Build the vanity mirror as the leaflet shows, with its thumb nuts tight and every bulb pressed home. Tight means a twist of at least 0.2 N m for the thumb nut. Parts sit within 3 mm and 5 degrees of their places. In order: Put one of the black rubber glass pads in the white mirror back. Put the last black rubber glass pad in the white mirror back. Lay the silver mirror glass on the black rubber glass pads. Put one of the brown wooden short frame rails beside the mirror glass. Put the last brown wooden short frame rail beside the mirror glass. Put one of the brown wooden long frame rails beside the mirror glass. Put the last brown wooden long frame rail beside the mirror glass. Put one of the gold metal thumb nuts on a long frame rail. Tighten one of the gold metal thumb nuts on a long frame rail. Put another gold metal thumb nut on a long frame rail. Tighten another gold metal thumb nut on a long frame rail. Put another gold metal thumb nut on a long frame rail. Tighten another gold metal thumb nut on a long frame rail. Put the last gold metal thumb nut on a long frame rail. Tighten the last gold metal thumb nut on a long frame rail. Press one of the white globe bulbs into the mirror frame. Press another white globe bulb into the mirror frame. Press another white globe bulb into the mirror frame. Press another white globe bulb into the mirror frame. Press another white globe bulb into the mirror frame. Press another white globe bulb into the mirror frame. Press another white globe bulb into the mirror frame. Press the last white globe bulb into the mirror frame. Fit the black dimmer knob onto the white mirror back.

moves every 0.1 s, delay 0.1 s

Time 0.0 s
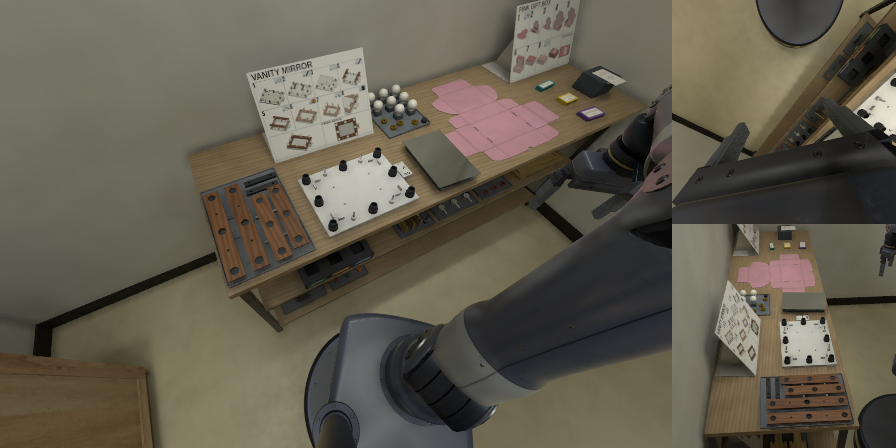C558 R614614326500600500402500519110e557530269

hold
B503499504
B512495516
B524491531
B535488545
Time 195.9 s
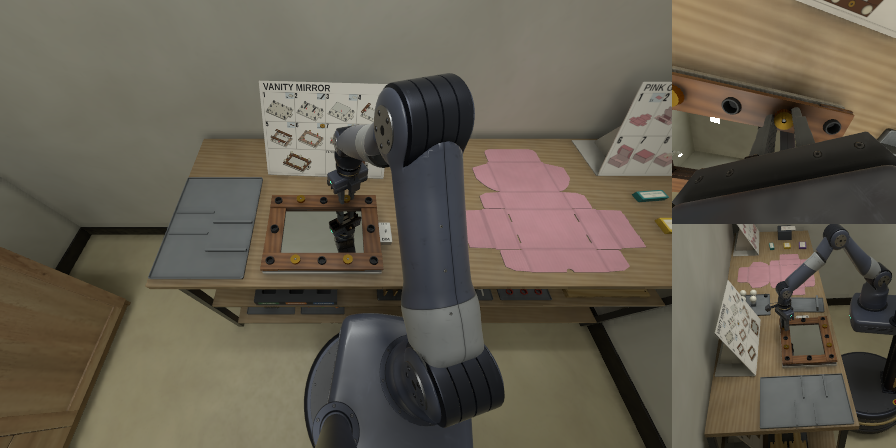C558 R506672377499600500587501549025e524556317

hold
R502500499500475500514
R502499499500450500510
R501499500500441500500
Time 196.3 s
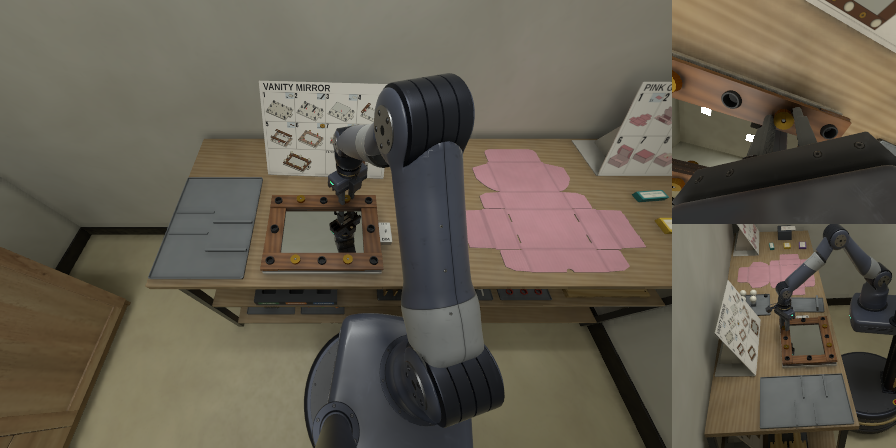C558 R507672377500600499572501569032e524556317

R500499500501441500500
R500500499501442500500
R500499499500442500500
R501499499500441500500
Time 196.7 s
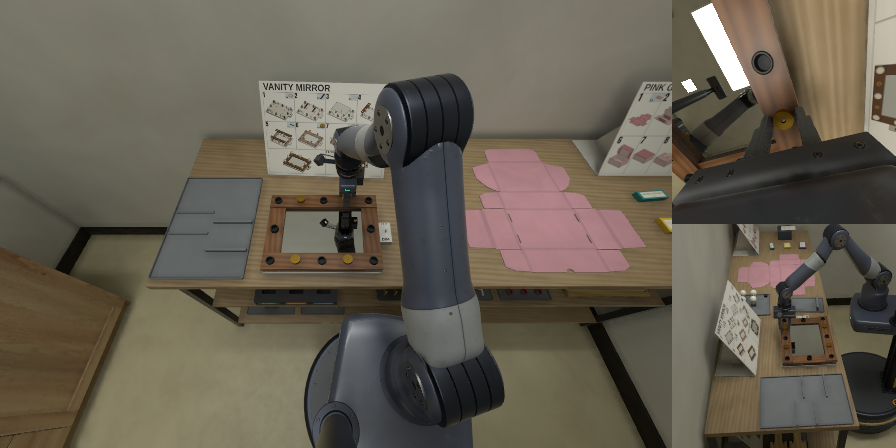C558 R507672377500600500492500600035e524556317

R501499499500440501500
R501499499500442501500
R501499499500442500500
R501499499500441500500
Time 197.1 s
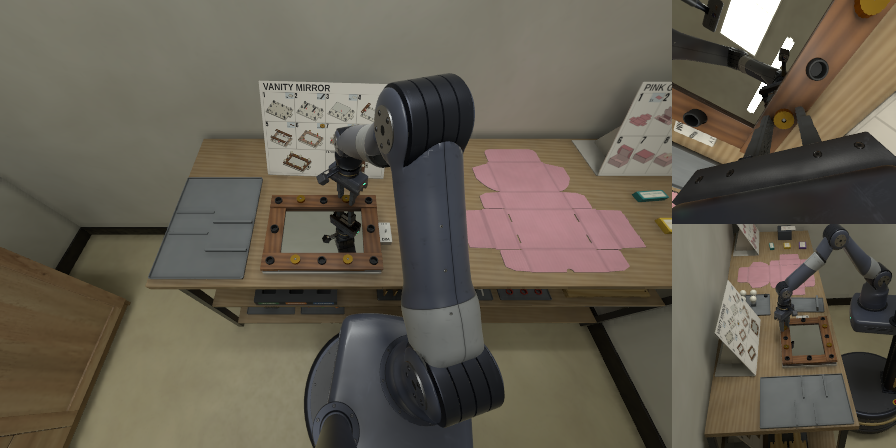C558 R507672377499600500416500555035e524556317

R500499500500442500500
R501499500501442500500
R501499499501441500500
R501499499500441500500
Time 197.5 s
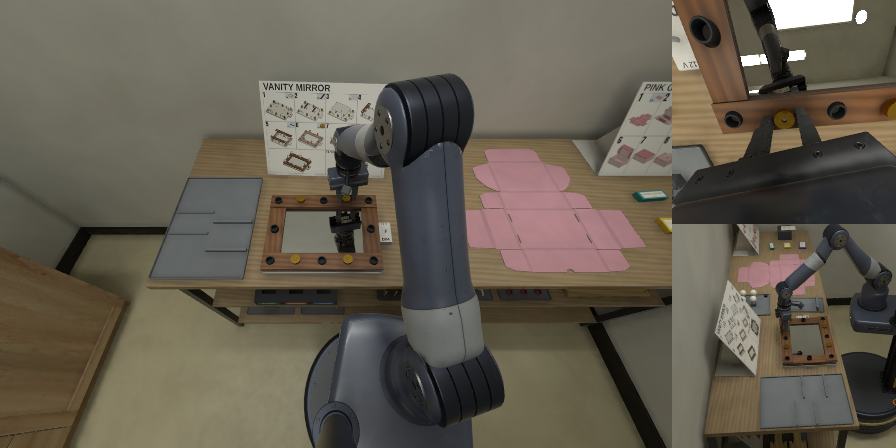C558 R507672377500600500405500470035e524556317

R500500499500441500500
R500500499500442500500
R501499499500441500500
R501499499500441500500
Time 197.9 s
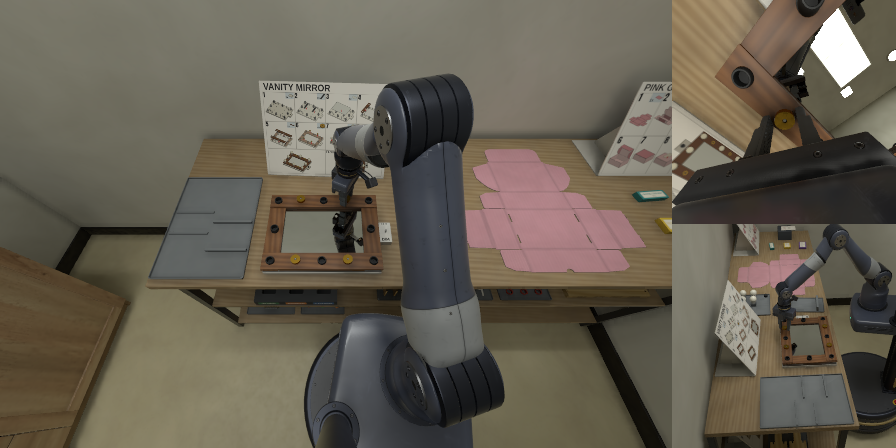C558 R507672377500600500465500406035e524556317

R501499499500441501500
R501499499500441501500
R501499499501442500500
R501499499501441500500
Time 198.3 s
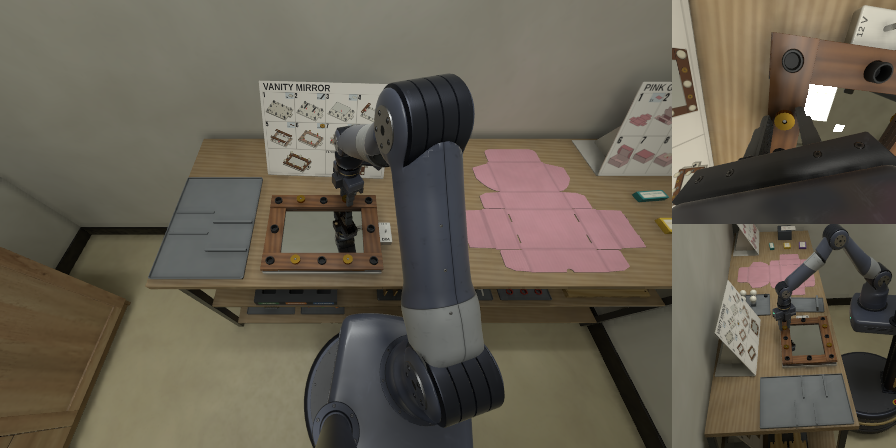C558 R507672377499600499551500414035e524556317

R500499499501442500500
R501499499500441500500
R501499499500445500500
R501499499500466501500
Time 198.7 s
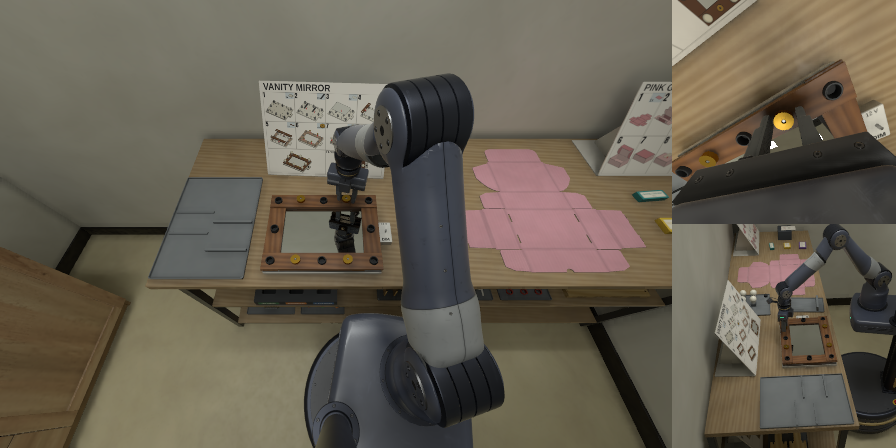C558 R507672377500600499599500486035e524556317

R501499499500493501482
R501499499500523500500
R501499499500547499500
R501499499500558499500
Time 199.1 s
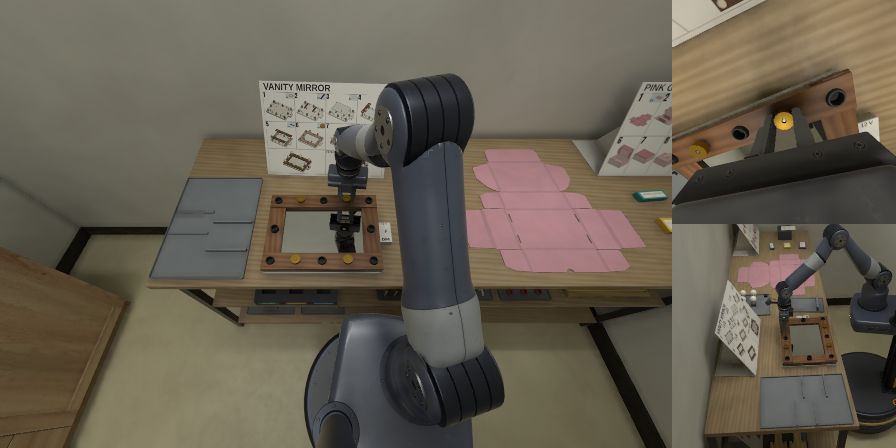C558 R507672377499600499598500480025e524556317

R501500499500560500500
R501500499500559500500
R502500500500559500500
R502500500500558500500
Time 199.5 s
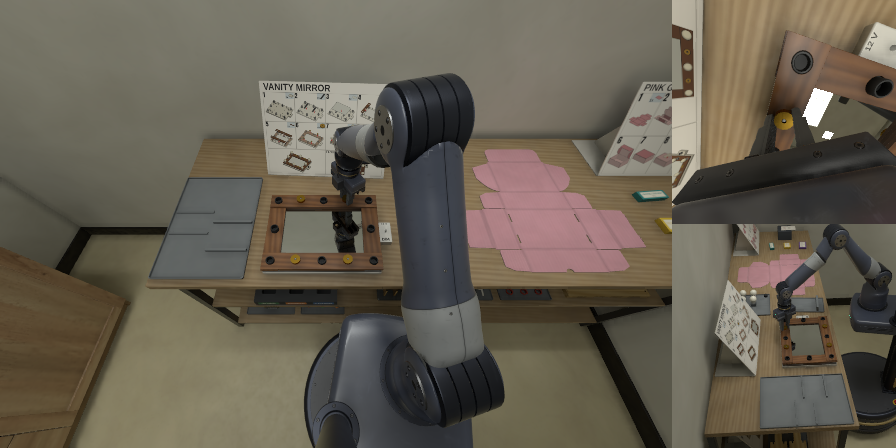C558 R507672377499600500535500406025e524556317

R502500500500559500500
R501500500499559500490
R501500500499560500500
R501500500500559500500
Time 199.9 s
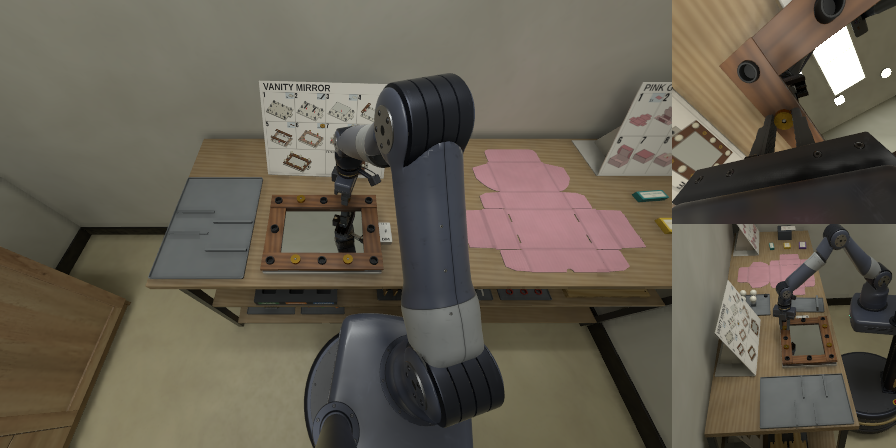C558 R507672377499600500458500409025e524556317

R501500500500558500500
R502500500500559500500
R502500500499559500500
R502500500499560500500
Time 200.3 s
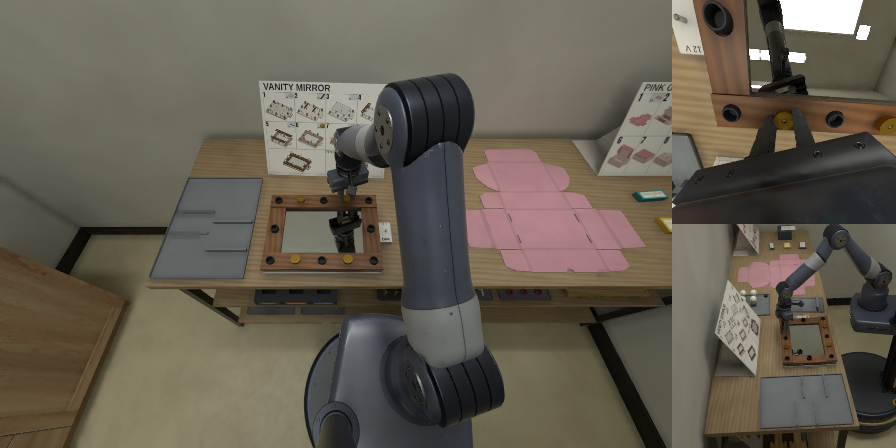C558 R507672377499600500403500475025e524556317

R502500500500559500500
R502500500500559500500
R502500500500559500500
R502500500500559499500
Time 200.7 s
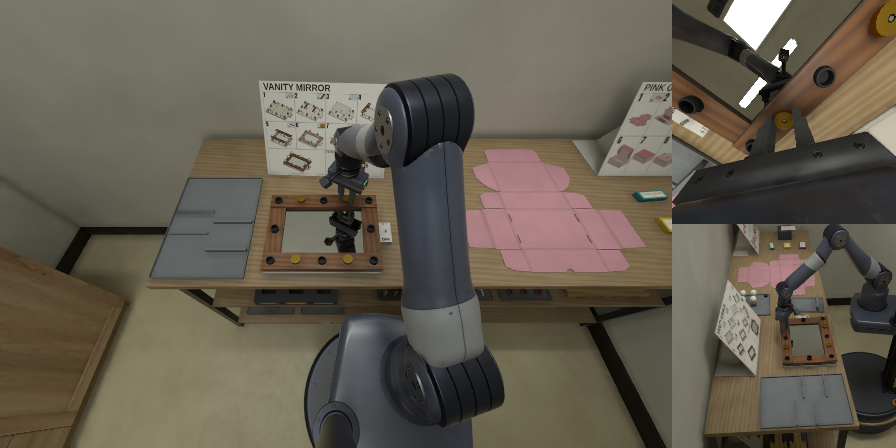C558 R507672377499600500420499560025e524556317

R502500500500560499500
R502500500500560500500
R502500500500558500500
R502500500500558500500
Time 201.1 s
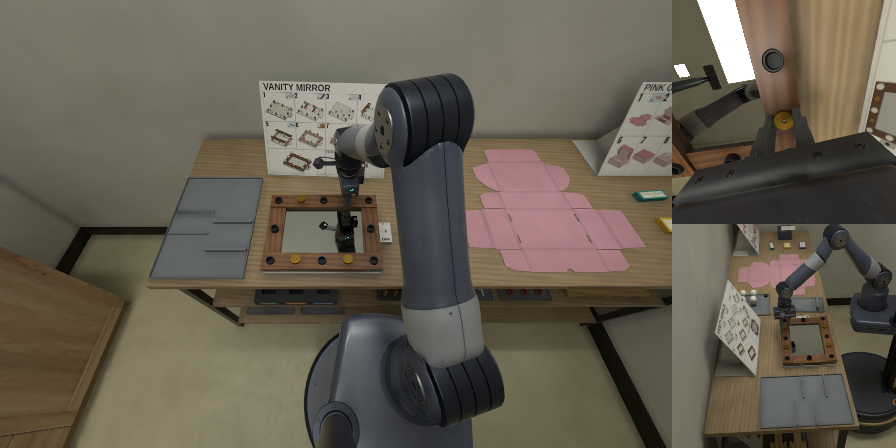C558 R507672377499600500498500600025e524556317

R502500499499559500500
R502500499499560500500
R502499500499555500500
R502499500500533499500
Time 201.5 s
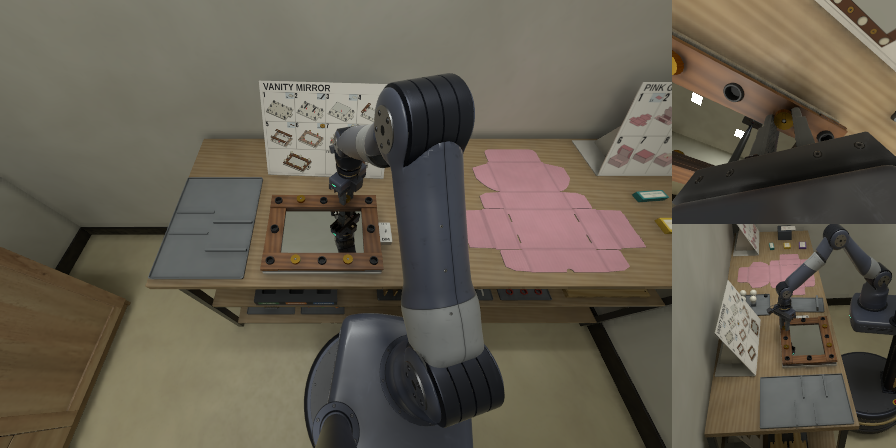C558 R507672377499600500576501565025e524556317

R502499500500512499500
R502499500500502500500
hold
hold
R502500500500476500514
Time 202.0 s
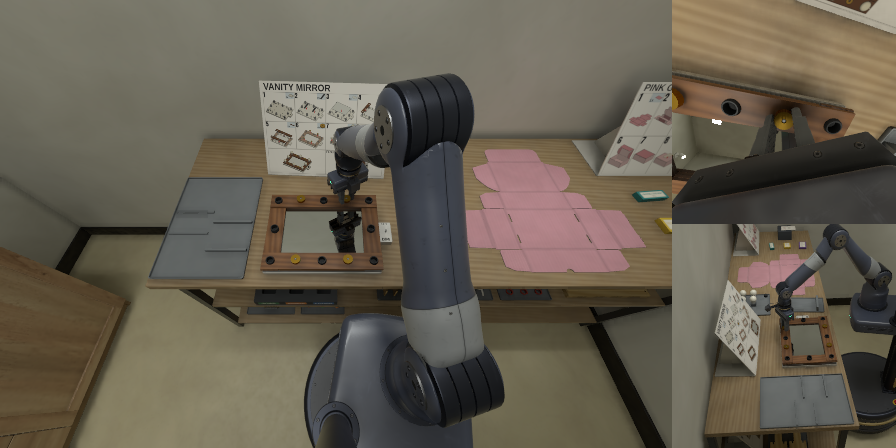C558 R507672377499600500588501548025e524556317

R502500500500453500510
R501500499500445500500
R500499499501446500500
R500499499501446500500
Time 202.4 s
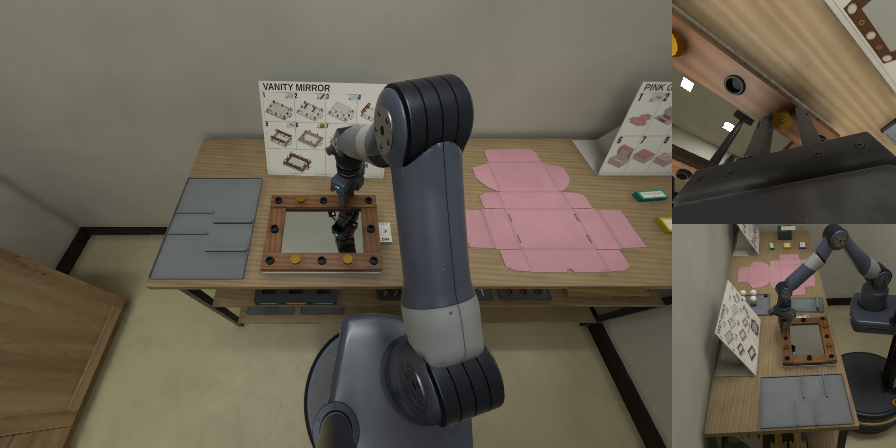C558 R507672377500600499549501587035e524556317

R500499499500446500500
R500499499500446500500
R501499499500445501500
R501499499500446501500
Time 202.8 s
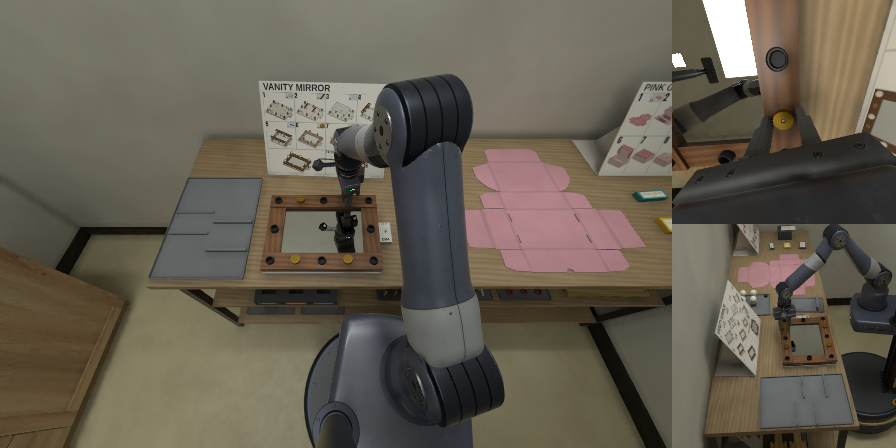C558 R507672377500600500468500595035e524556317

R501499499500446500500
R501499499500445500500
R500499499500446500500
R500500499501446500500
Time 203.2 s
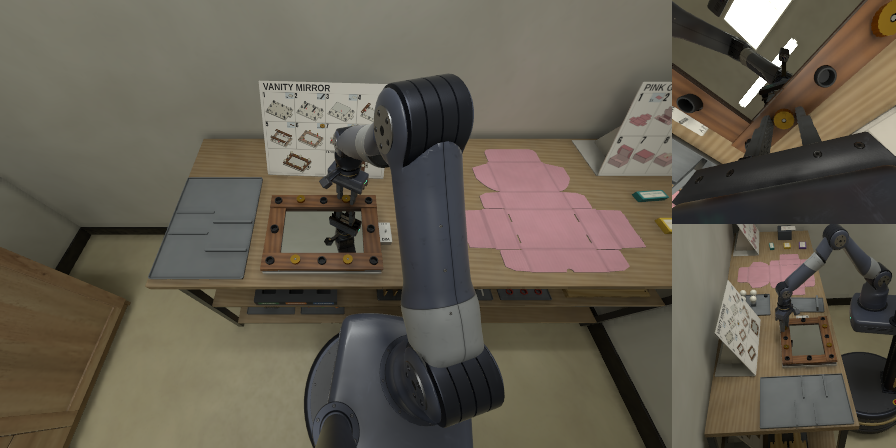C558 R507672377500600500409500540035e524556317

R500500499501445500500
R501499499500445500500
R501498499500446500500
R501499499500447500500
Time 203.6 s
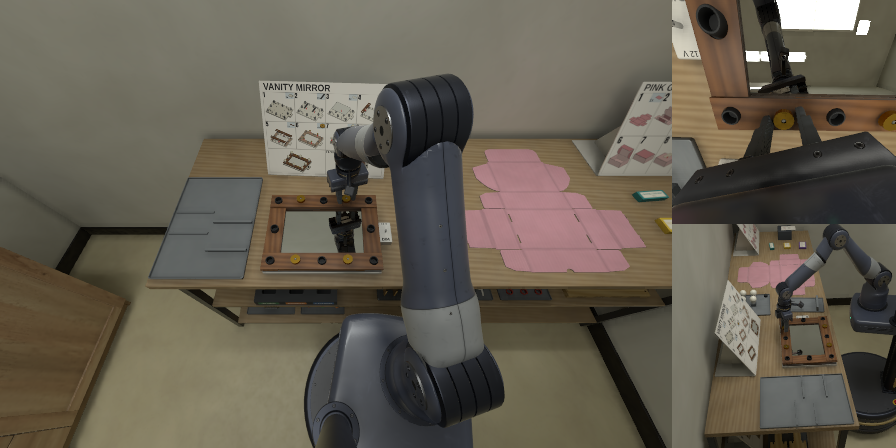C558 R506672377500600500409500459035e524556317

R501499499500446500500
R501499499500445500500
R501499499501446500500
R501499499501446501500
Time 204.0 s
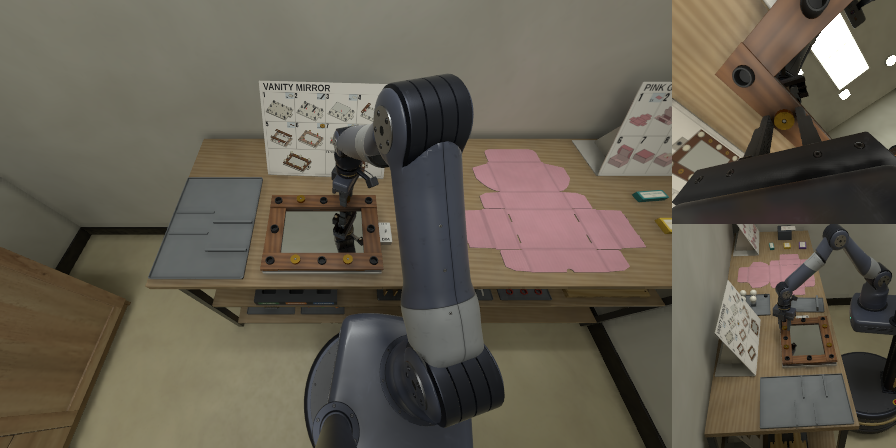C558 R507672377500600499468499405035e524556317

R501500499500450500500
R501500500500468500500
R500499499500492500478
R501499499500522500500
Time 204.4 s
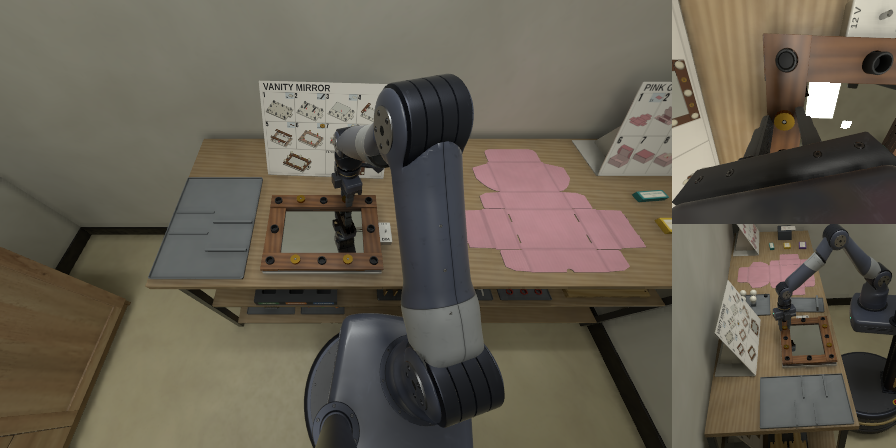C558 R507672377500600500535500406035e524556317

R501499499500545500500
R501499500500554500500
R501499500500555500500
R501499500500556500500
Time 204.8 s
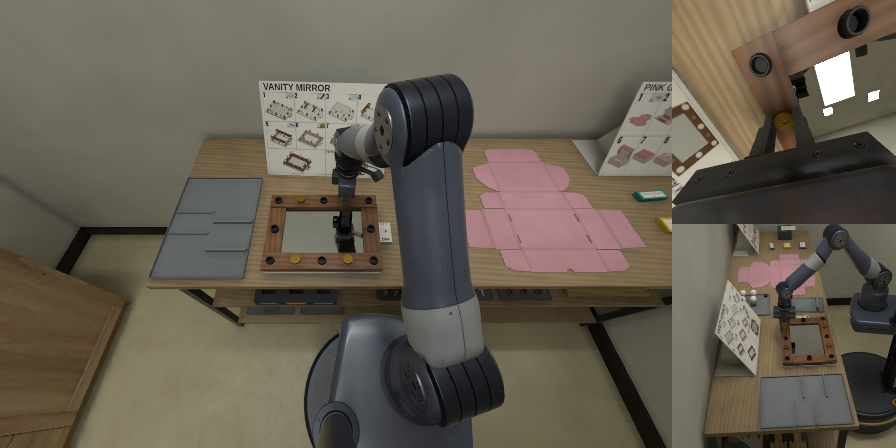C558 R507672377500600500481500402025e524556317

R501499500500556500500
R501499500500556500500
R501499500500555500500
R501499500500555500500
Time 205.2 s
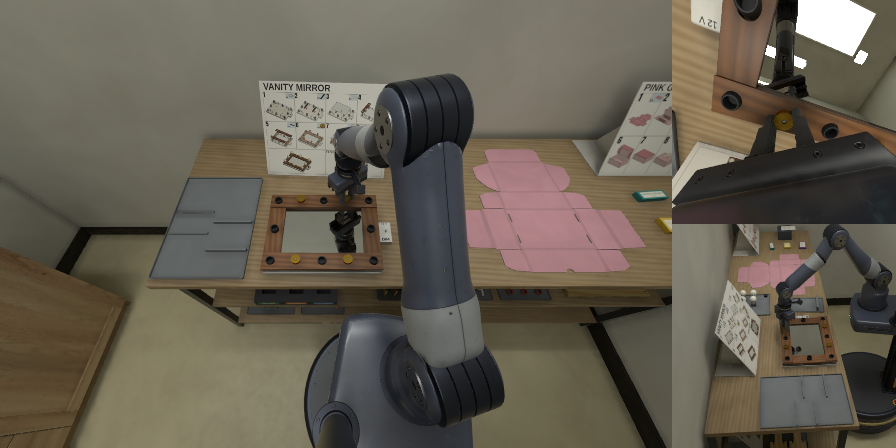C558 R507672377500600500414500450025e524556317

R501499500500556500500
R501499500500555500500
R502499500500555500500
R502499500500555500500
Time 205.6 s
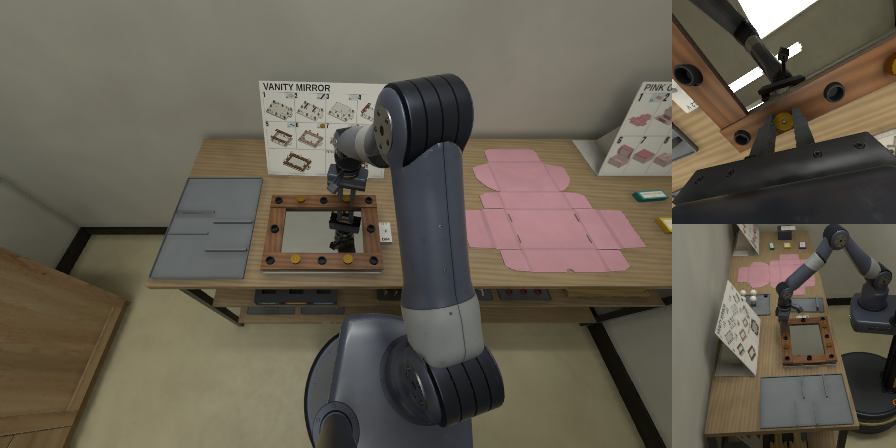C558 R507672377500600500405500531025e524556317

R502499500500556500500
R502499500500556500500
R502499500499555500500
R502499500499555500500
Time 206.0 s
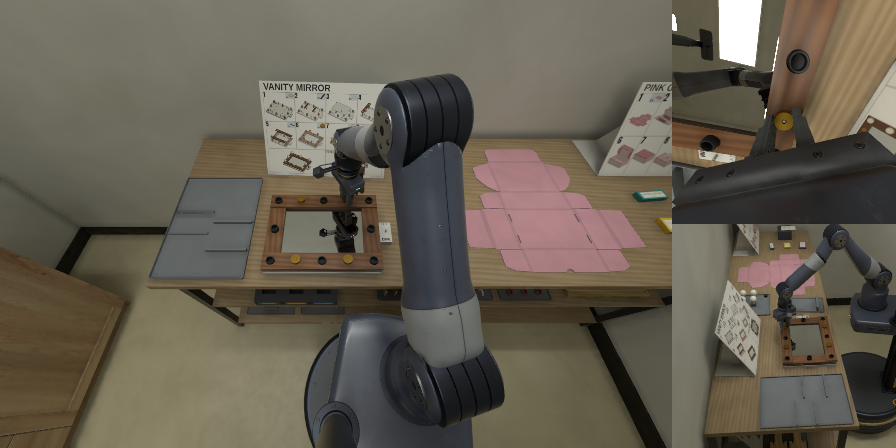C558 R507672377500600500460500591025e524556317

R502498500500556500500
R502498500500556499500
R502498500500551499500
R502498499500532500500
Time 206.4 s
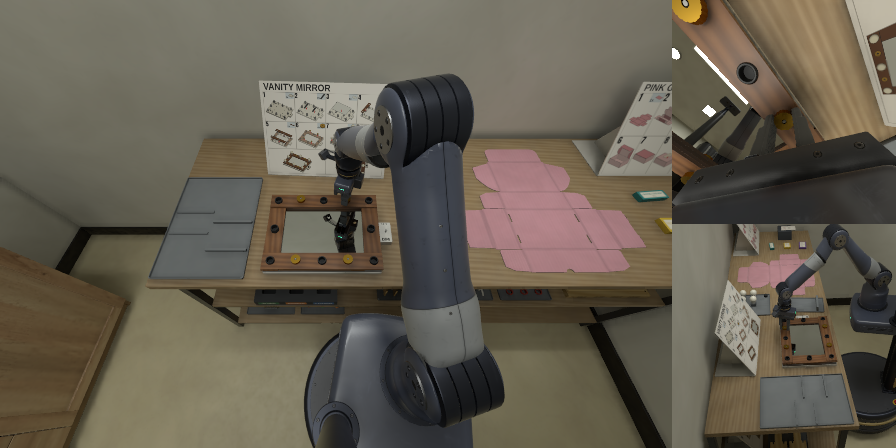C558 R507672377499600500542500591025e524556317

R502498499500512500500
hold
hold
R502498499500510500500
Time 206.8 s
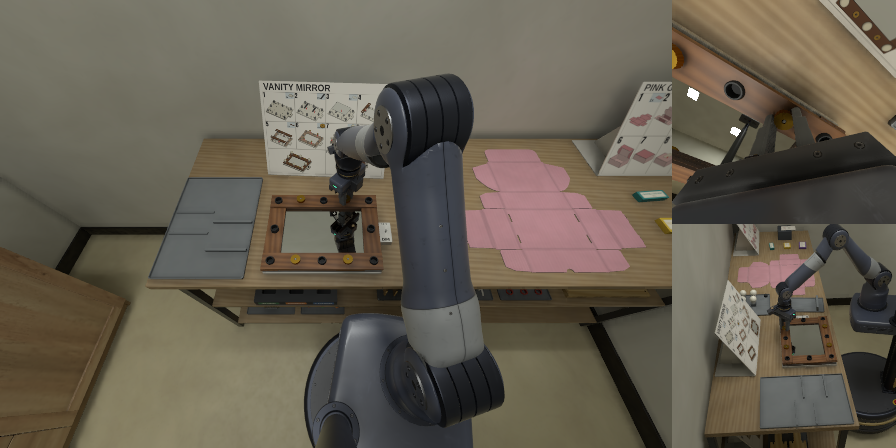C558 R507672377499600500565501576025e524556317

R502498499500518500500
R502498499500513500500
R502498499500505500500
hold
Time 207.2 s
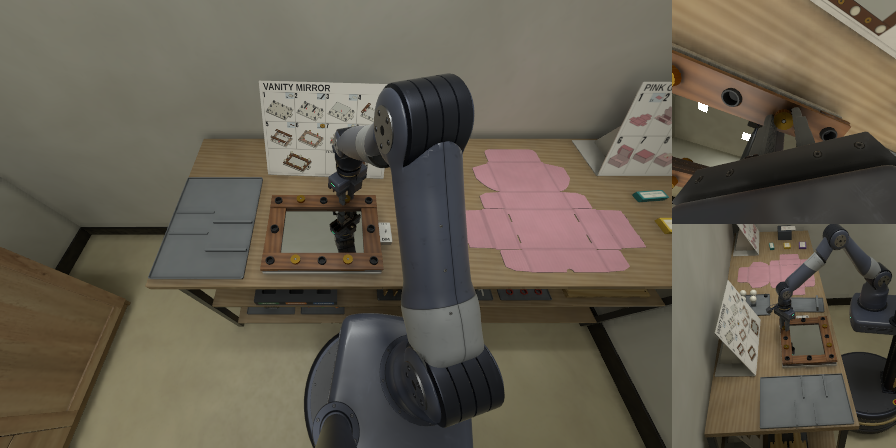C558 R507672376499600500577501564025e524556317

R501498500
R501498500500502500500
R501498500500510500500
R501498500500517500500
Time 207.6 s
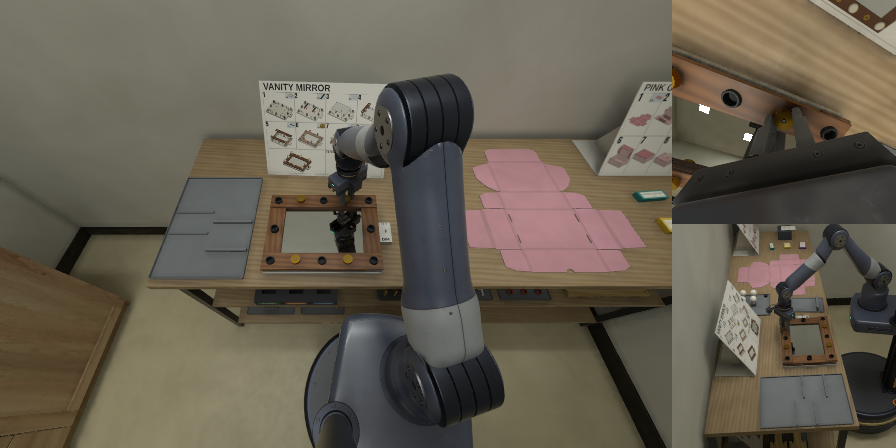C558 R507672376499600500578501563025e524556317

R501499500500513500500
hold
R502499499
hold
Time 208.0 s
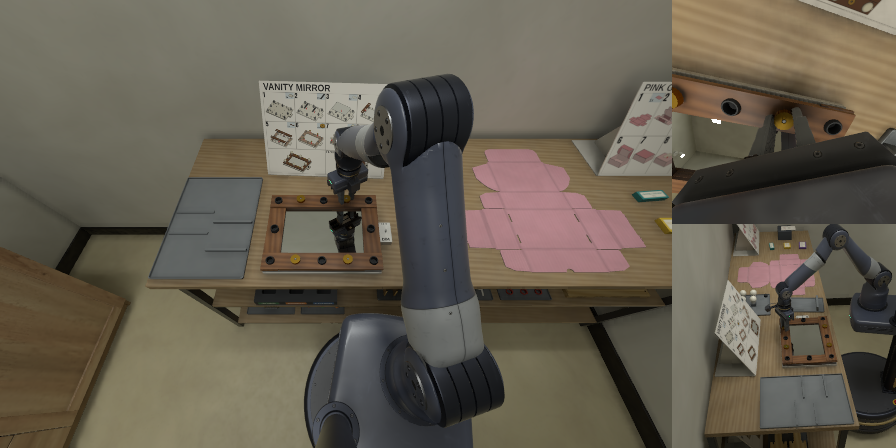C558 R506672377499600499587501549026e524556317

R502499499500501500515
R502499499500501499511
hold
R500499499
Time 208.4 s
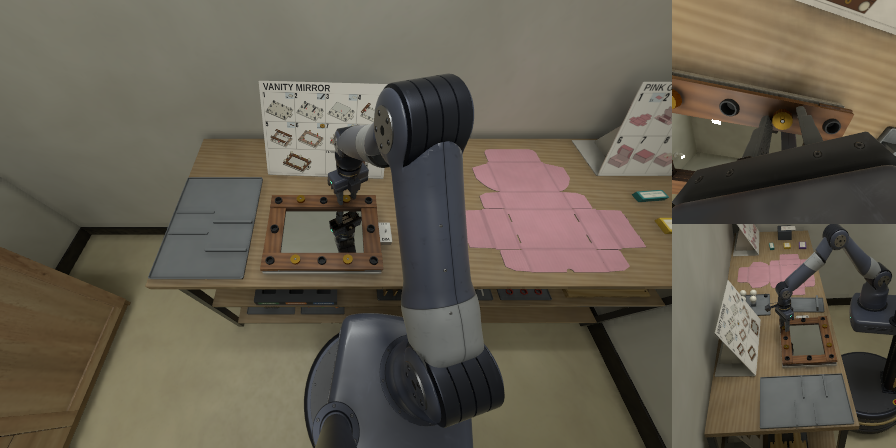C558 R507672377500600499588500548037e524556317

R501497499500499501500
R502489501500498501500
R507482504501494500500
R523483513501481500500
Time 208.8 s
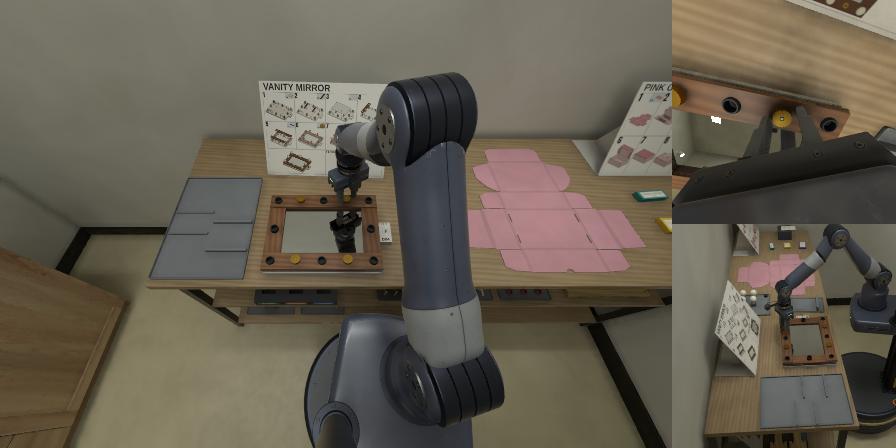C558 R507669377499600500586501551037e525555317

R539489521500468500513
R549494527500461500500
R551498530500458500500
R552499531500456500500
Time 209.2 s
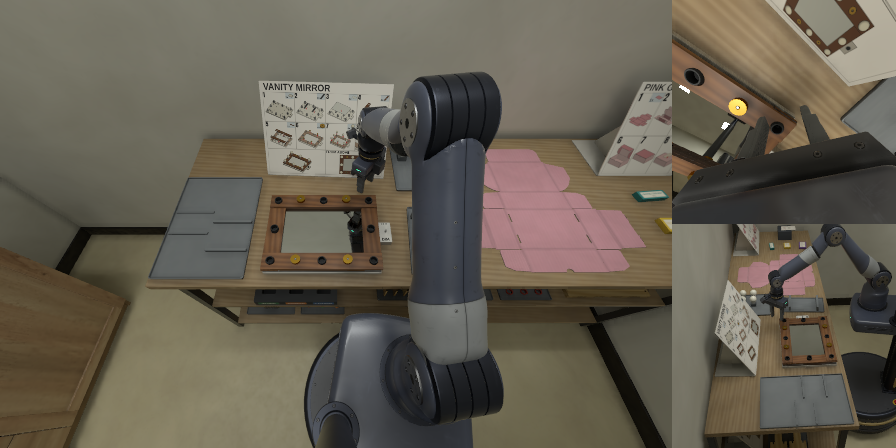C558 R524665387499600500552500585050e532556319

R551499529500456500500
R550499528501457500500
R551499529501457500500
R553500530501456500500
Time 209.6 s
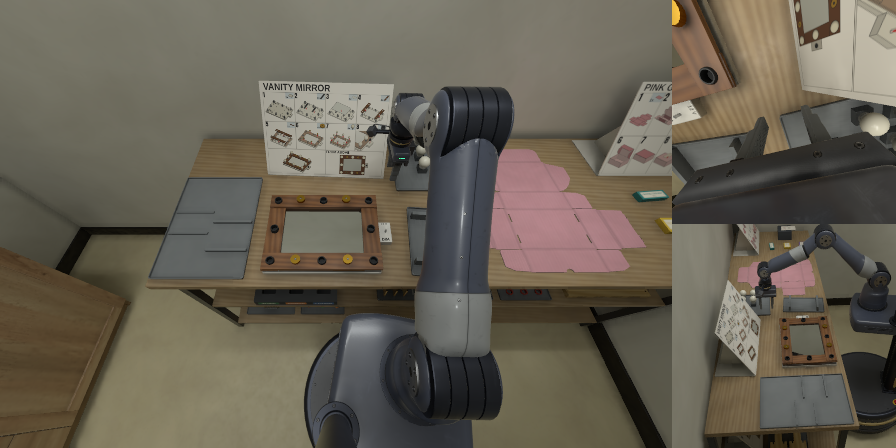C558 R547665401499600499488500599050e543564327

R553500531501456500500
R550500529501459499500
R546500526501462499500
R535501519500470500500
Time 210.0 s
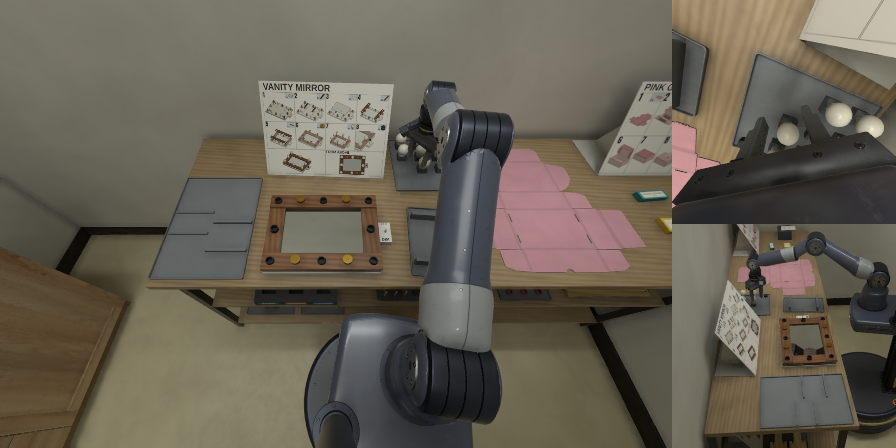C558 R569665415500600500431500573050e555578334

R522501512500481500500
R511500505501491500500
hold
R500499499
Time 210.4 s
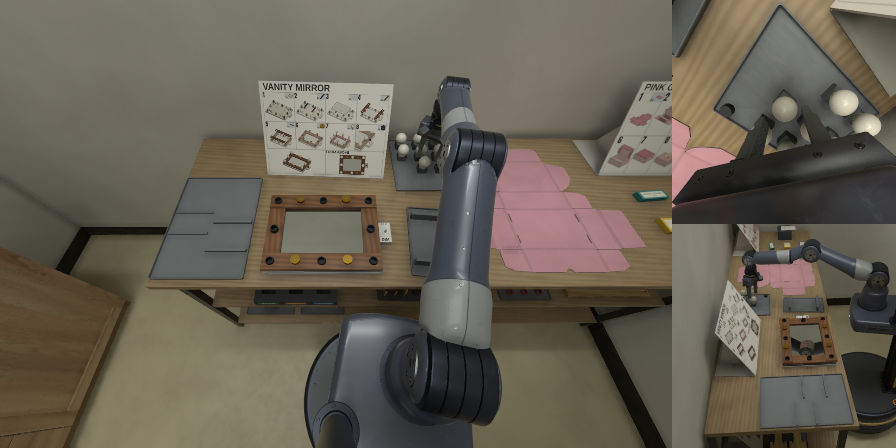C558 R578666419499600500416499554050e560590338

hold
R500501499
R499509499500499499500
R498517500
R498519500
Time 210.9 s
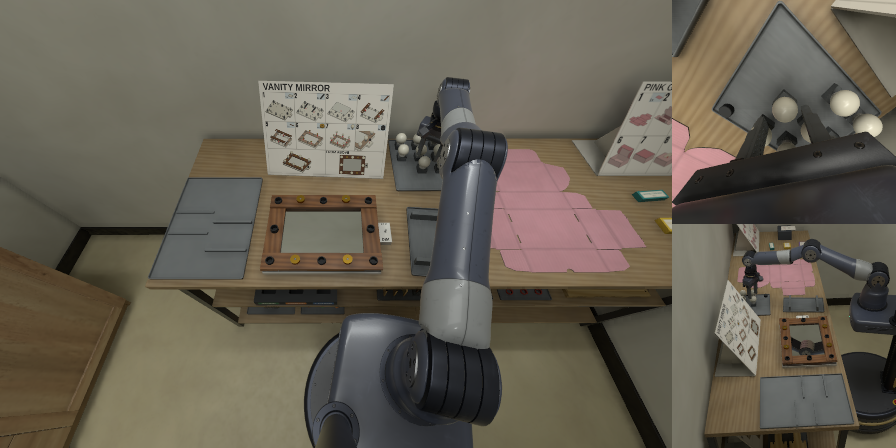C558 R577668419500600500415500553050e560591339

R499515500
R500509499
hold
hold
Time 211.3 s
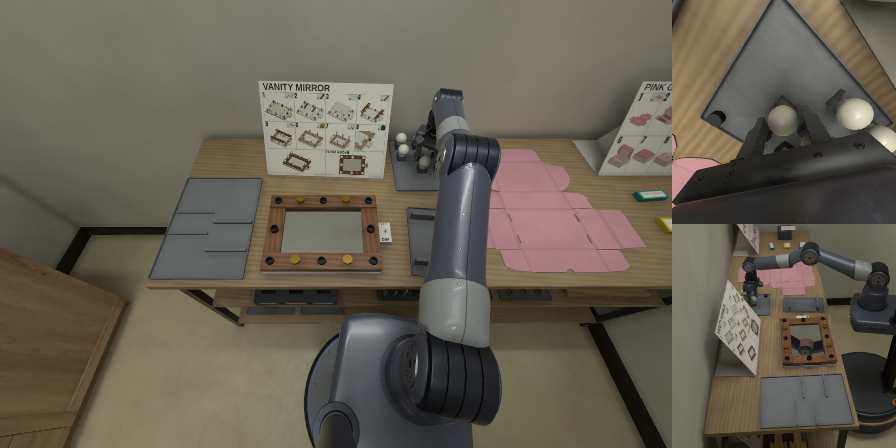C558 R577675420500600500415500553050e560594340

R500499499501500500460
R500499499501500500460
R500499499500500500460
R500499499500500500460
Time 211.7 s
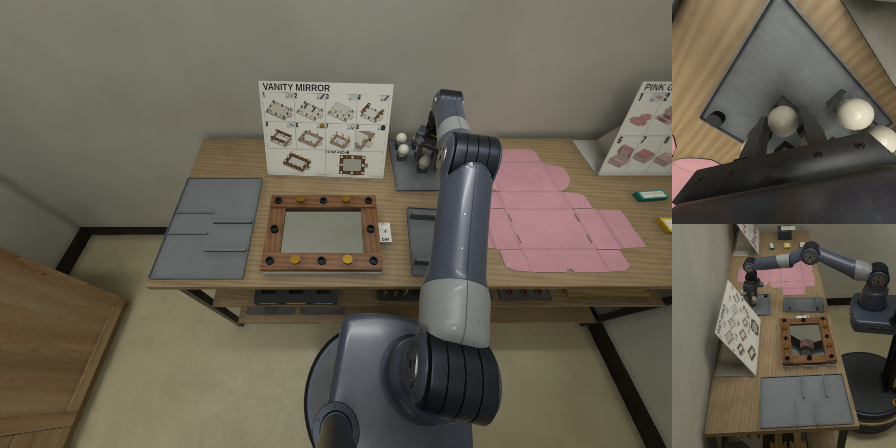C558 R577675420500600501415500553039e560593339

hold
hold
R500490499
R499480498
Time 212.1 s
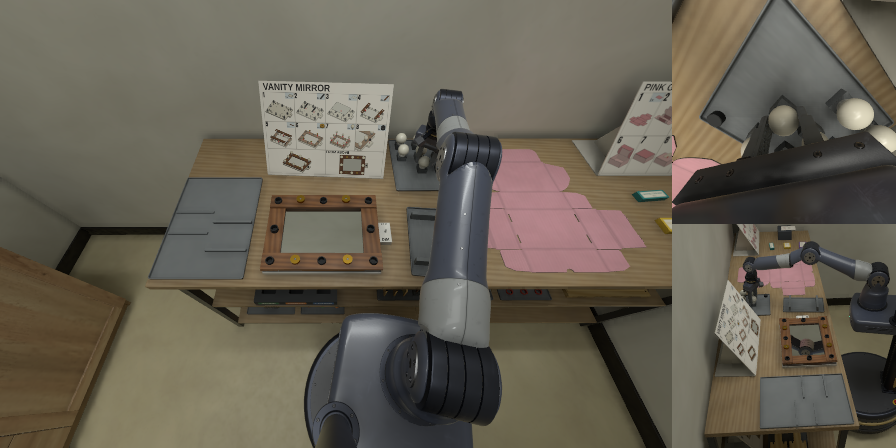C558 R577674420500600500415500553038e560593339

R497469496
R492465493
R477472481
R461483469
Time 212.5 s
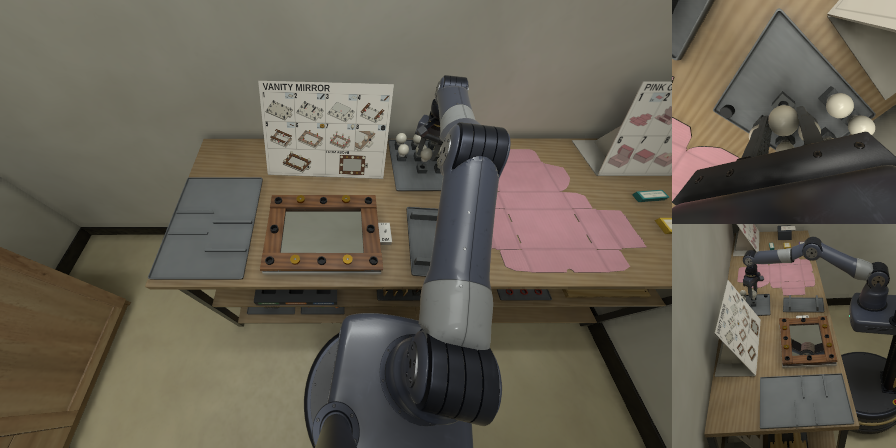C558 R574661417500600501415500553038e557580335

R453491462
R451497460
R449499460499500500500
R450499462
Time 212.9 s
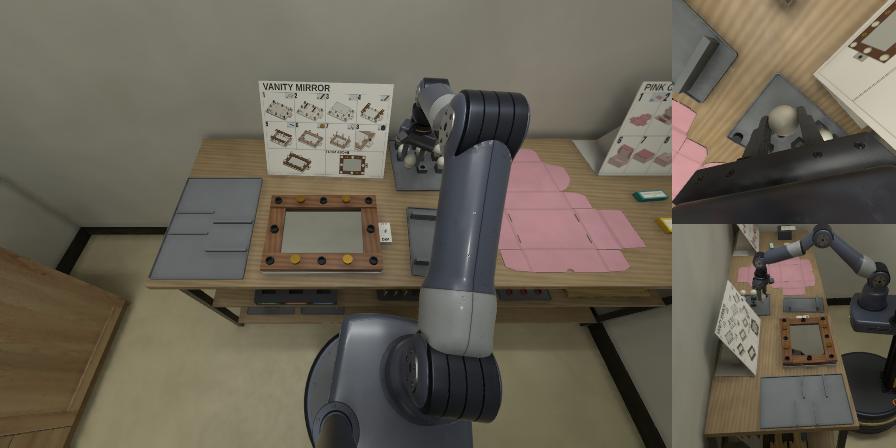C558 R556659403501600501415500553038e549564326

R450500463
R449500462
R450499461
R452498461
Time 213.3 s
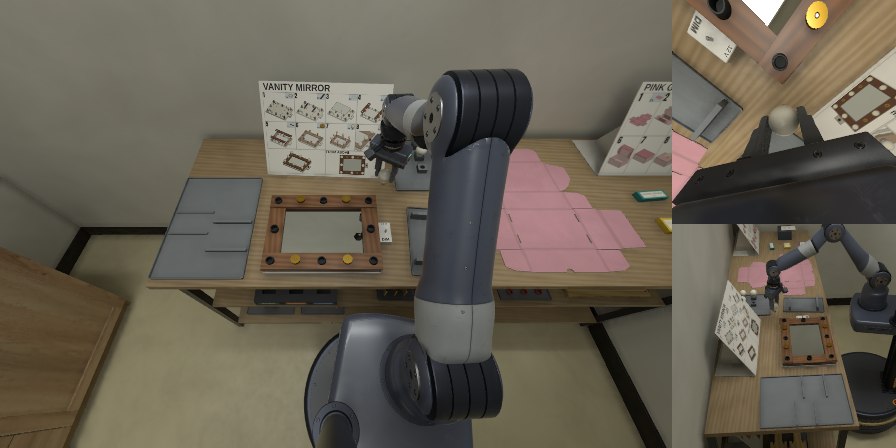C558 R533659387501600500415501553038e538553316

R452498461
R451498461
R451499461
R451500462
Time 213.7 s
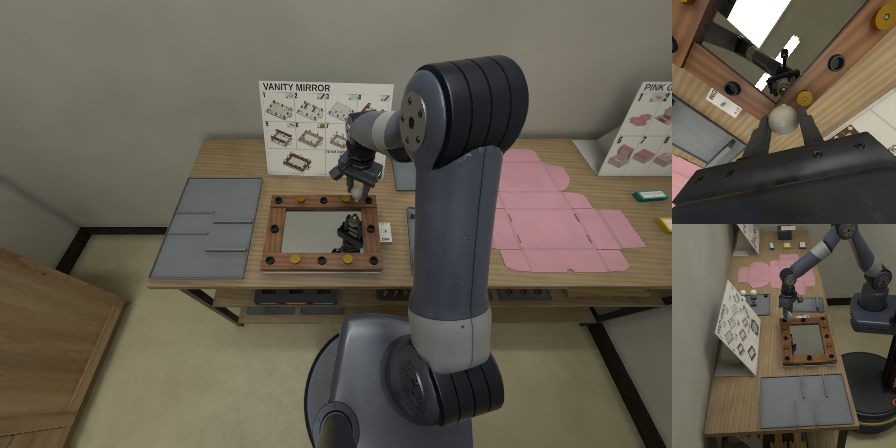C558 R512658370501600500415501553038e528546306

R450500461
R451500461
R451499460
R451498461
